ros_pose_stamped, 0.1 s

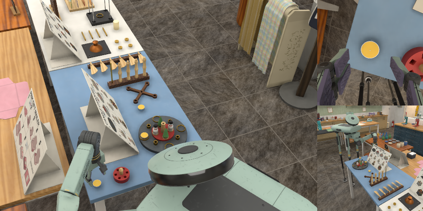R 603 -7 75, 0 -1 -100, -16 -99 1, 65. Base. Camera -175 586 1430, 43 -57 -70, -78 -62 2
pose: {position: {x: 0.6029, y: -0.0069, z: 0.0745}, orientation: {x: 0.997, y: -0.082, z: -0.001, w: 0.003}}
gripper: {position: 0.0649}
base: {forward: 0.0000, left: 0.0000, turn_left: 0.000}

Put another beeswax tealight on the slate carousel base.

pose: {position: {x: 0.6037, y: -0.0062, z: 0.0722}, orientation: {x: 0.997, y: -0.081, z: 0.000, w: 0.002}}
base: {forward: 0.0001, left: 0.0000, turn_left: 0.000}
